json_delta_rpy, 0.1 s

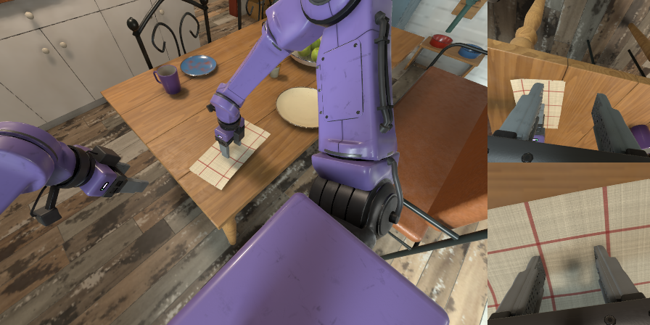R 439 -313 774, 0 0 -100, 19 -98 0, 58. L 440 -13 932, 14 -38 -91, 99 14 10, 58. Camera 100 -48 1334, 39 -38 -84, -69 -72 0

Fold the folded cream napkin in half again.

{"right": {"position": {"x": 4.5, "y": 2.0, "z": -0.1}, "rotation": {"roll": 0.0, "pitch": 0.0, "yaw": 3.4}}, "left": {"position": {"x": 3.2, "y": -1.1, "z": -7.1}, "rotation": {"roll": -1.9, "pitch": 0.6, "yaw": -0.2}}}
